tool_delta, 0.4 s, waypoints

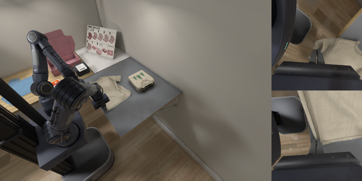R -281 761 549, 6 100 5, 79 -8 61, 3. L -484 756 710, 9 99 6, 35 -9 93, 3. Base. Camera 1582, -5 73 69, 100 7 0

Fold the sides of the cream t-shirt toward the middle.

R499499500500500500499 L502498500500500503497 B500500500
